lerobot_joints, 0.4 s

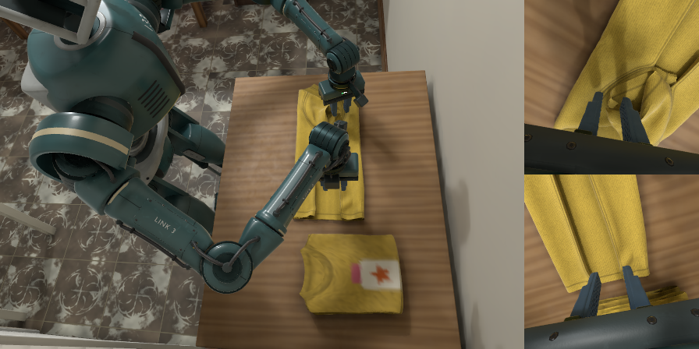R joints 66 32 -74 93 67 -92 -31, 491 -131 96, 7 0 -100, 100 -1 7, 32. L joints 68 27 -84 79 72 -82 -18, 510 132 37, 0 0 -100, -94 -33 0, 25. Torso joints 403. Base. Camera 476 -500 921, -18 43 -89, 98 8 -16
{"right_j1.pos": 65.9, "right_j2.pos": 31.6, "right_j3.pos": -74.1, "right_j4.pos": 93.2, "right_j5.pos": 66.5, "right_j6.pos": -91.8, "right_j7.pos": -31.4, "right_grip.pos": 29, "left_j1.pos": 67.8, "left_j2.pos": 27.5, "left_j3.pos": -84.1, "left_j4.pos": 79.4, "left_j5.pos": 71.5, "left_j6.pos": -82.3, "left_j7.pos": -18.5, "left_grip.pos": 23, "t1.pos": 403.4, "forward.pos": 0.0, "left.pos": 0.0, "turn_left.pos": 0.0}

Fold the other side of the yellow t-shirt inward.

{"right_j1.pos": 65.9, "right_j2.pos": 31.6, "right_j3.pos": -74.1, "right_j4.pos": 93.2, "right_j5.pos": 66.5, "right_j6.pos": -91.8, "right_j7.pos": -31.4, "right_grip.pos": 29, "left_j1.pos": 66.5, "left_j2.pos": 27.0, "left_j3.pos": -84.5, "left_j4.pos": 78.1, "left_j5.pos": 70.5, "left_j6.pos": -80.8, "left_j7.pos": -19.1, "left_grip.pos": 23, "t1.pos": 403.5, "forward.pos": -0.1, "left.pos": 0.0, "turn_left.pos": 0.0}
